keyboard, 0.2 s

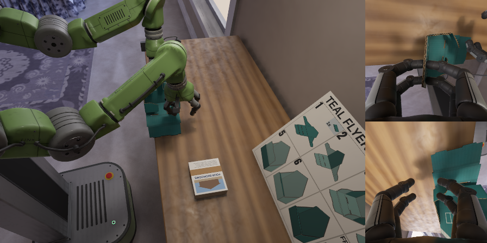R 11 582 531, 14 97 20, -99 13 8, 46, tips 19 -31 146, 18 31 146, -18 31 147, -18 -31 147. L -86 546 666, 3 99 -16, 15 -16 -98, 0, tips 18 5 129, 18 -9 129, -18 -9 129, -18 6 127. Base. Camera 1406, 1 78 63, 100 -1 0

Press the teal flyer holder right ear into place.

R> f13 w1 k1 q2 x1
